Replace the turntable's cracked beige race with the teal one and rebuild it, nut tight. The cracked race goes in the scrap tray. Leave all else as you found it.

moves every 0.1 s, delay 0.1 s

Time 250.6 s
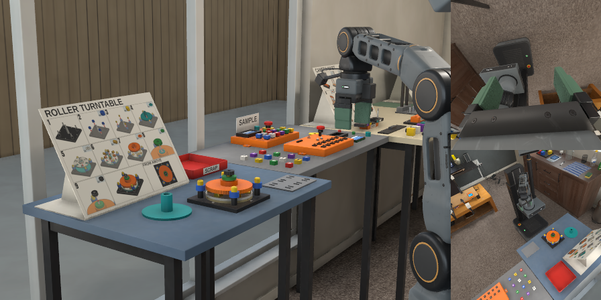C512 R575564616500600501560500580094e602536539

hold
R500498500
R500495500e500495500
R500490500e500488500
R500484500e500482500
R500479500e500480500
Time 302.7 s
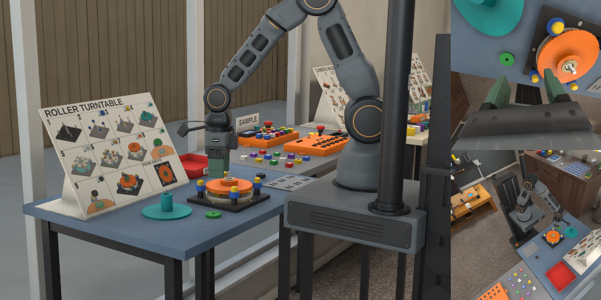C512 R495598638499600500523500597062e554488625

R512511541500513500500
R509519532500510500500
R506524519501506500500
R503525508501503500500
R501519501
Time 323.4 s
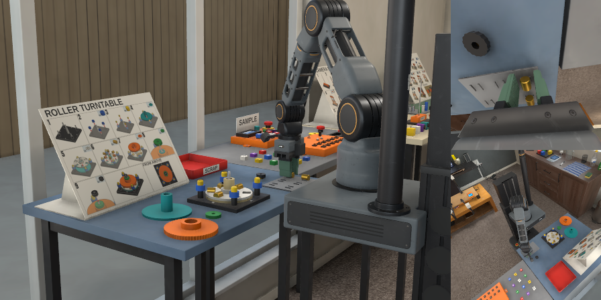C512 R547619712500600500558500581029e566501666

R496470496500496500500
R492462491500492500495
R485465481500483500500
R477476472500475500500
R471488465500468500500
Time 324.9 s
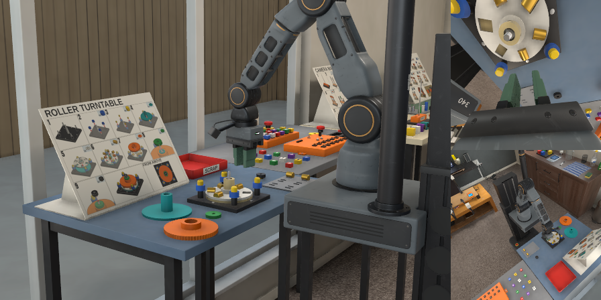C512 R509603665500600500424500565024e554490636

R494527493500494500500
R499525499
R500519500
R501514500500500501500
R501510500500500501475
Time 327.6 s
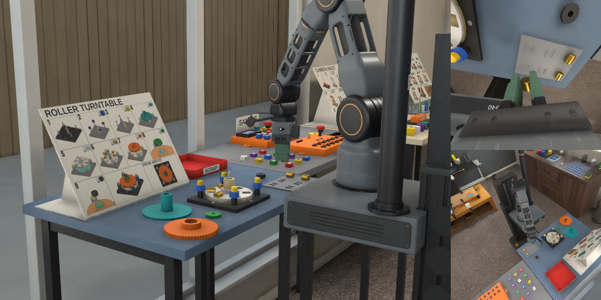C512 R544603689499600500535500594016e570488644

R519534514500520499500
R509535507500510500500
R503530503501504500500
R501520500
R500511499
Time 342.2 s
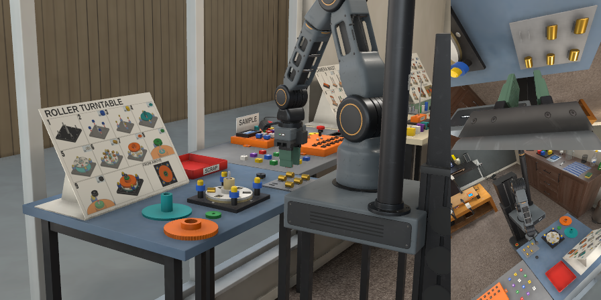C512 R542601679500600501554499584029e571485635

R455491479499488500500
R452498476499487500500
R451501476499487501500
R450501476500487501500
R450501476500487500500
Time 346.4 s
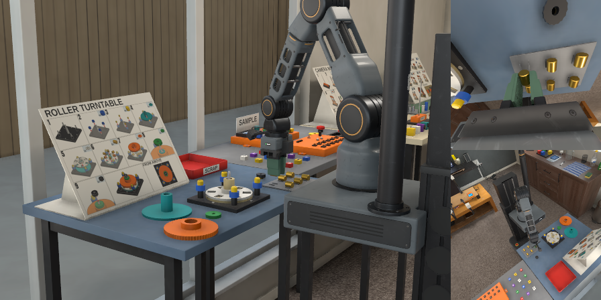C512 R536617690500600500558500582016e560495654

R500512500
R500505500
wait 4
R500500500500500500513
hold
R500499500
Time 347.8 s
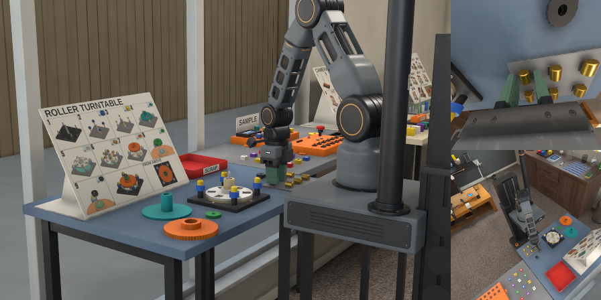C512 R536619690500600500558500582029e559496655

R497466497
R492456492500499500528
R483459484500497500500
R475469475500496500500
R467483468500495500500
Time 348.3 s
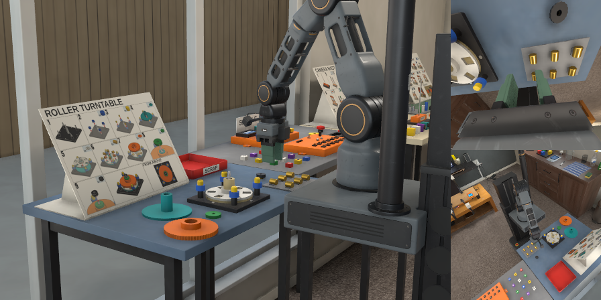C512 R529600683500600501555499584044e565487640

R463493463500494500500
R461499461499494500500
R461500460499494500500
R462503460500494500500
R464508463500494501500
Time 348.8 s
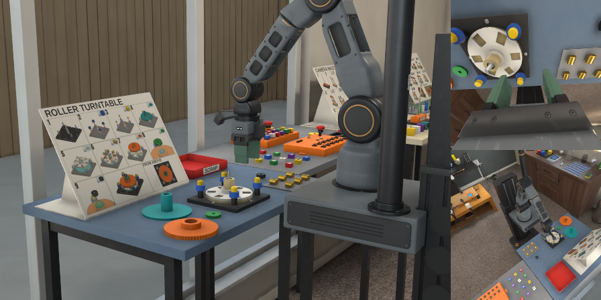C512 R510598663501600501546499589057e559488633

R471519471499495501500
R481530481
R491535490
R497534496500499500500
R499524500
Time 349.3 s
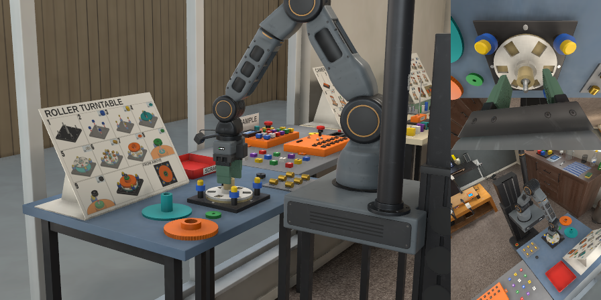C512 R501612654500600500542500591057e546494634

R500514500500500501460
R500506500500500501460
R501503500500500500460
R500501500500500500460
R500500500500500500460
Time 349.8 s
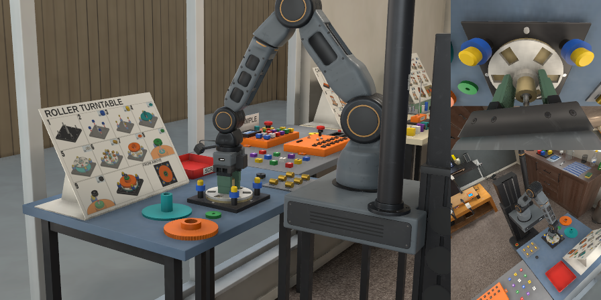C512 R501616654500600500541500591043e543496636

R500500500500500500490
R500500500500500500490
R500500500500500500490
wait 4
R500492500
R500484500
R500476500
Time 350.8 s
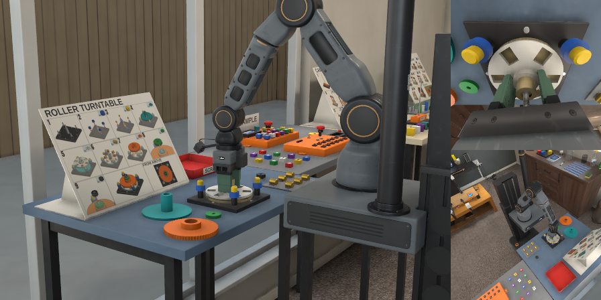C512 R501613654500600500541500591042e545494635

R500472500
R499470500
R499471502
R499475509500502500500
R500480518500504500500
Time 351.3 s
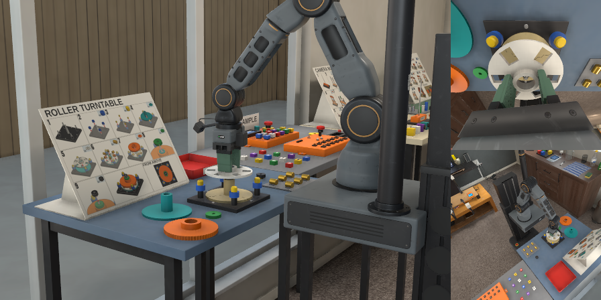C512 R500599656500600500542500591042e554489631

R499487534500507500500
R498493547500510500500
R498498554500512500500
R499500555500513500500
R499502556500512500500
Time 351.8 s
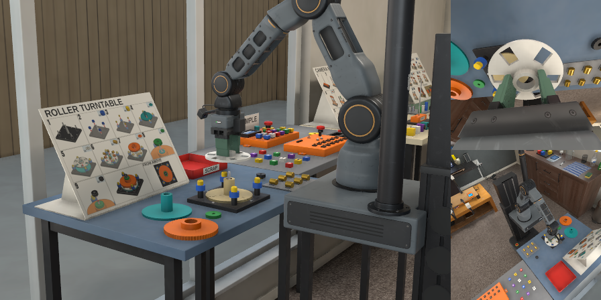C512 R500595679500600500558500582042e553492640

R499505555501512500500
R499515549501511500500
R499526539501509500500
R499540526501506500500
R500548514
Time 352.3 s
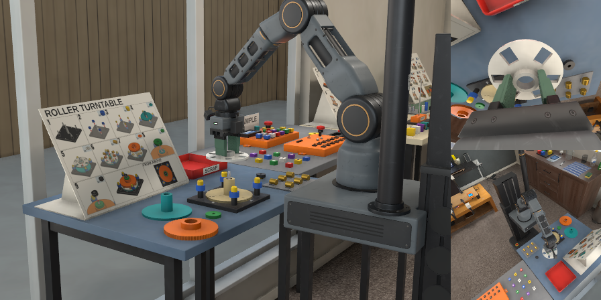C512 R500605702500600500571500570042e546503655

R500544505500501500500
R500534501
R500521499
R500512499
R500505499
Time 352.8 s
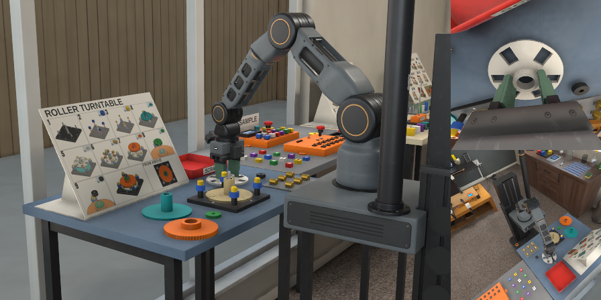C512 R500620703500600500572500570042e541511661

hold
hold
R500501500500500500516
hold
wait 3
R500498499
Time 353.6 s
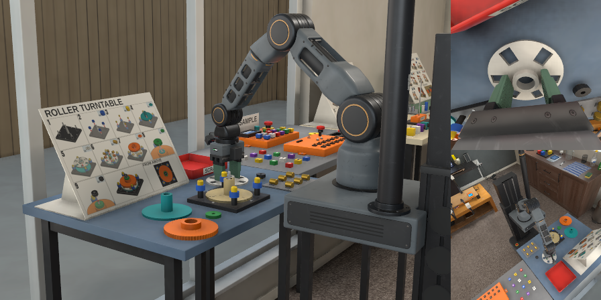C512 R500621703500600500572500570058e541511661

R500491499
R500481499
R500466496501499501500
R499456491501498501488
R499457479502495502500
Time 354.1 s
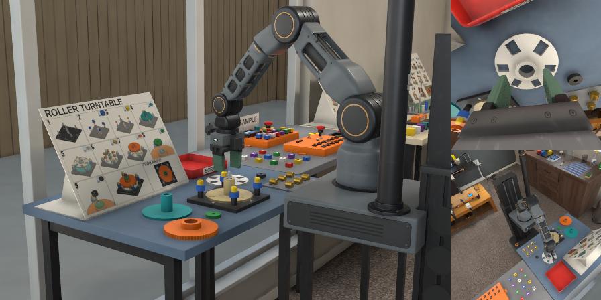C512 R500608701499600501571500571058e546503655

R499466468504492504500
R500480457505490506500
R500491450505489507500
R500498446505488507500
R500499446505488507500
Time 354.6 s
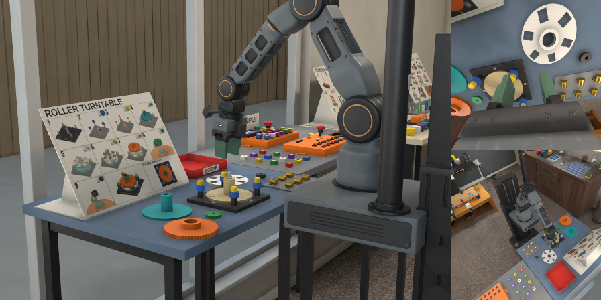C512 R499598678488599509557499582046e555491638

R500502446504488508500
R500506449503489508500
R500515461502491506500
R500524475501494504500
R500531489
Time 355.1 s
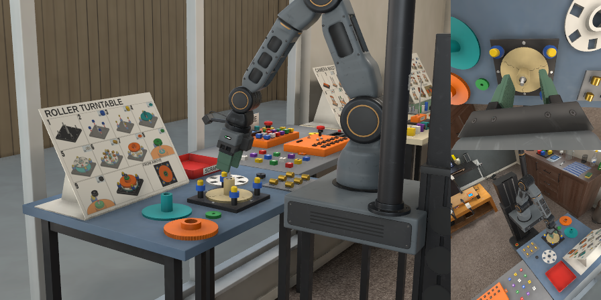C512 R499604656475596512542500591046e557488630

R500531496
R500523499500500500500
R500513500500500500460
R500506500500500500460
R500503500500500500460
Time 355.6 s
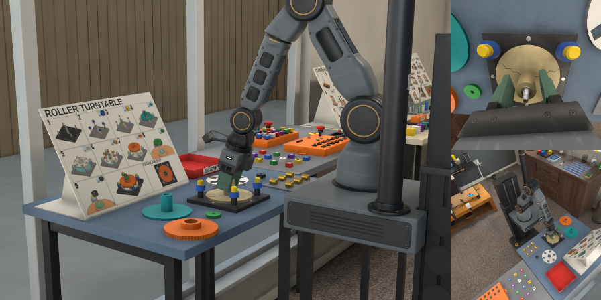C512 R499614655474596512541500591045e548492633

R500500500500500500460
R500499500500500500464
hold
hold
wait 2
R500491500
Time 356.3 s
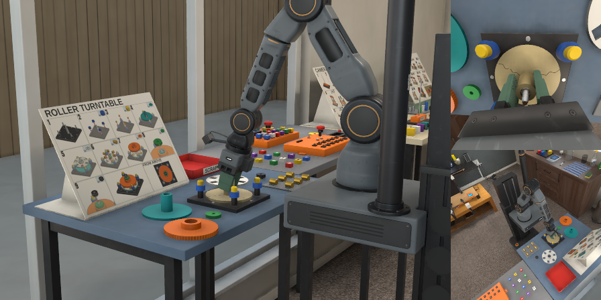C512 R499614655474596512541500591029e548492633

R500482500
R500475500
R500472500
R500469500
R499468500
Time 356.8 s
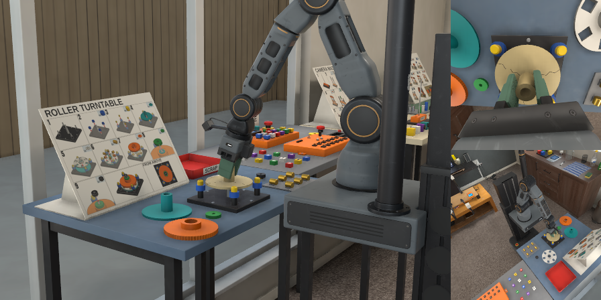C512 R499602655474596512541500591029e559487629

R499470503
R497474509500501500500
R492482525500502500500
R488491540500503500500
R485497551500504500500
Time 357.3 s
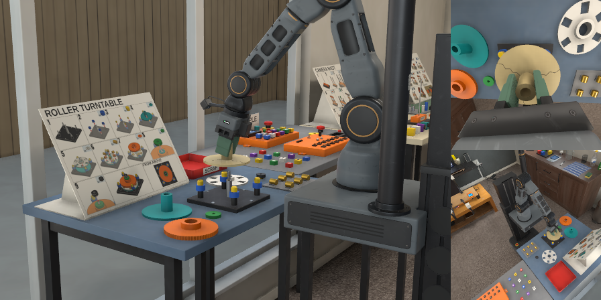C512 R496590664474596512543500590029e563485629

R484499555500505500500
R483500556501505500500
R483501557501506500500
R483500557501506500500
R482500556501506500500
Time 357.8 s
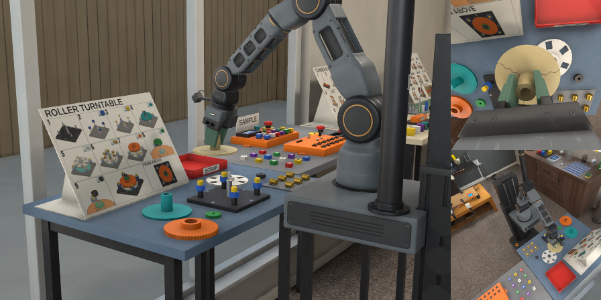C512 R488590694476596514552500585029e553493643

R481500556501506500500
R480501556500507500500
R479501555500508501500
R478501554501509501500
R477500552501510500500
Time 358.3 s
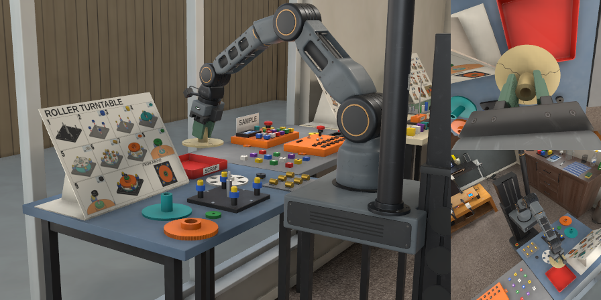C512 R478590723478596517563500578029e543508659

R476501547501510500500
R480503535501508500500
R486508521501506501500
R492522511501504501500
R495537506500503500500
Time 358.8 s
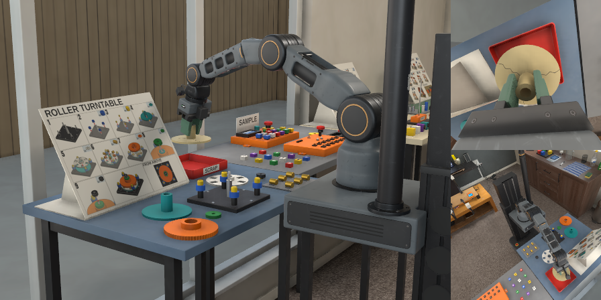C512 R469594739480596520572500569029e535527669

R497538502
R499527500
R500513499
hold
hold
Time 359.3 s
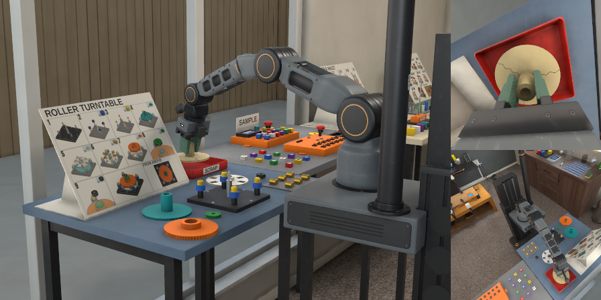C512 R468607739481596520573500568029e533533671

hold
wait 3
R501508501
R501516501
R501521501
R500519500
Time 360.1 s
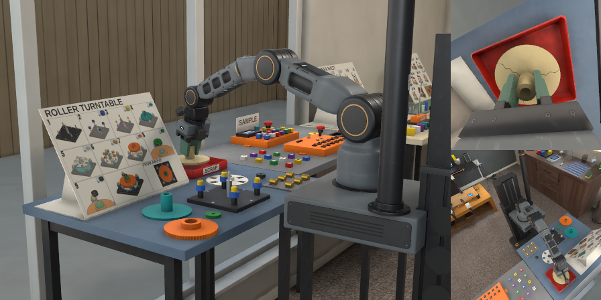C512 R469611740481596520573500568029e533536672

R500515499
R500509499
R501503500
R501503500500500500500
hold
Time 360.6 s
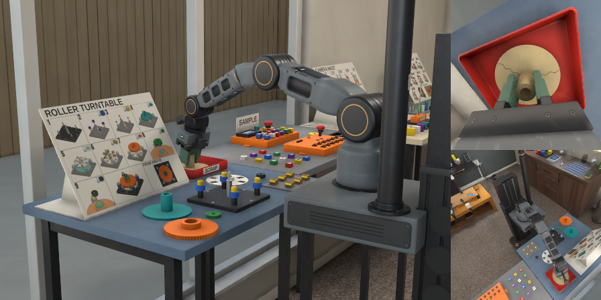C512 R469616740481596521573500568029e532538672

hold
R500502500500500500517
hold
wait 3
R500498500
R500491500
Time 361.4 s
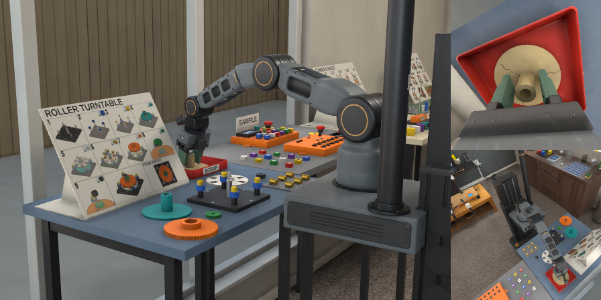C512 R469616740481596521573500568046e532538672

R500483500
R501477499500499500500
R504478497500498500500
R513485488500494500500
R522493475500490499500
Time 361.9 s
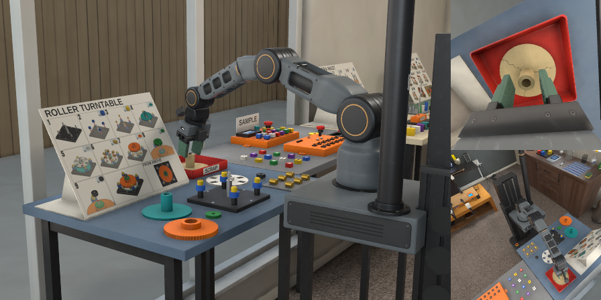C512 R470607739480596520572500570046e535529670

R525497462499486499500
R522499453498485498500
R516500447498485497500
R509500444498486497500
R503500443498488497500
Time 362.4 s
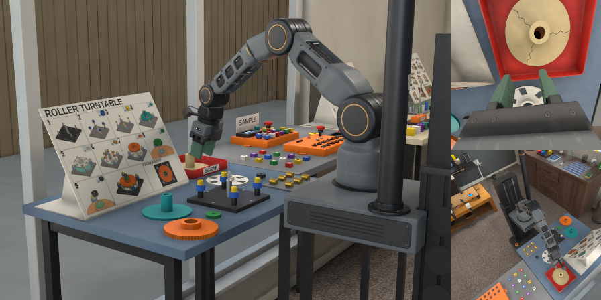C512 R480606716478597514552499585046e541510659

R499500443498489496500
R495500444498490496500
R492500444498490496500
R490501445498491495500
R489500445498492495500
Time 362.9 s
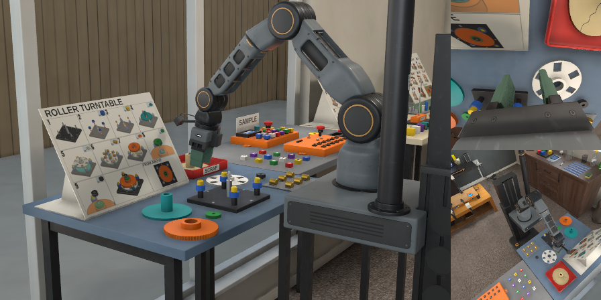C512 R478606687483598507535499594046e539502646

R487500446498492496500
R486500446498492496500
R485501446498493495500
R484500447498493495500
R483500447499493495500
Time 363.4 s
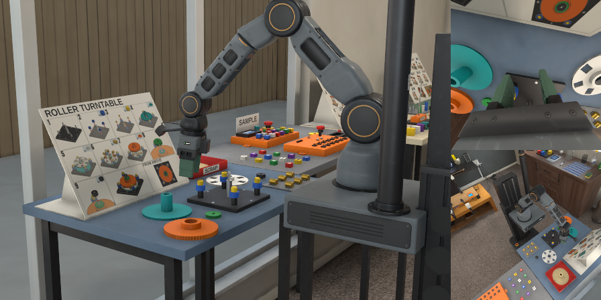C512 R471607658491600503522499598046e535502634

R483500448499493496500
R482500448499494496500
R483500452499495496500
R487502462499496497500
R491502475499497498500
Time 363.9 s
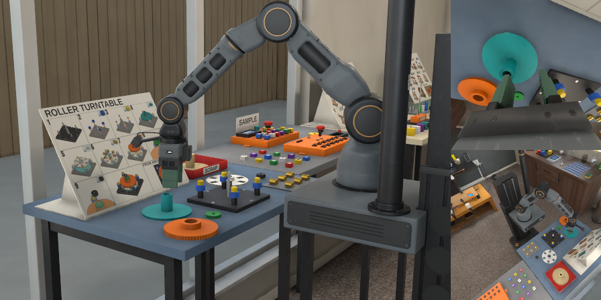C512 R462607631498600501511499599046e528505623

R496501489
R498500497
R500500500
hold
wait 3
R500506501
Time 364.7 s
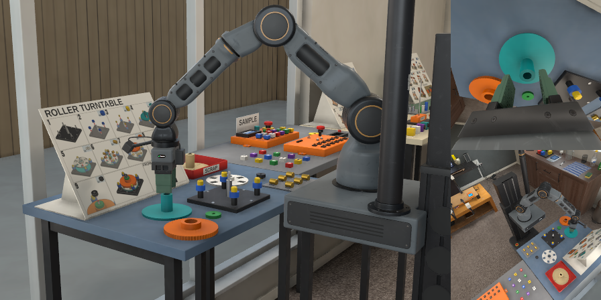C512 R460607627500600500509500600046e527506622

R500513502
R501520502
R501522501
R500518500
R500511500500500500460
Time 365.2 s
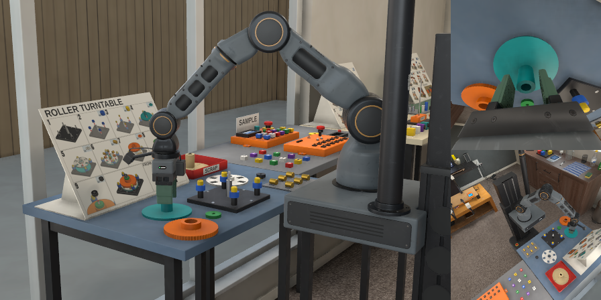C512 R460616627500600500509500600046e524511622

R500505500500500500460
R500502500500500500460
hold
R500500500500500500460
R501500500500500500467
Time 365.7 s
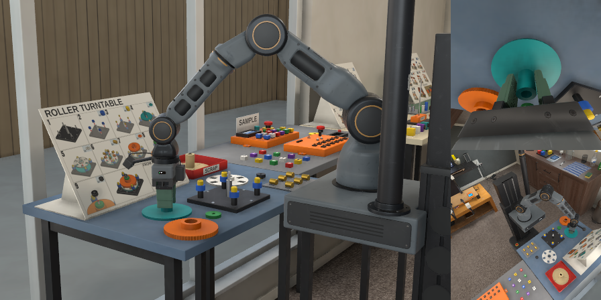C512 R460618627500600500509500600029e523511622

hold
hold
hold
R500491500
R500479501
R501463502
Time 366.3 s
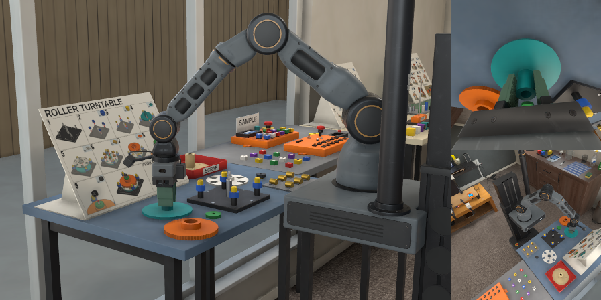C512 R461614627500600500509500600029e525509622

R505453504500501500500
R514454510500503500500
R525464517500506499500
R536478524500509499500
R543489529500511500500
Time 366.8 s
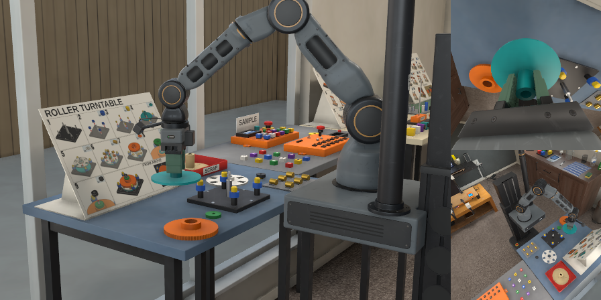C512 R471594634500600500517500599029e539496624

R546496531500511500500
R547499532500511499500
R546501532500511499500
R544502530500511500500
R534503523500509500500
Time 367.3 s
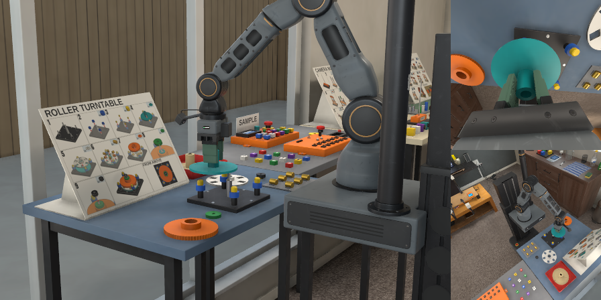C512 R495594650499600500536501593029e554489628

R522505515501506499500
R510504507
hold
hold
R500500500
hold
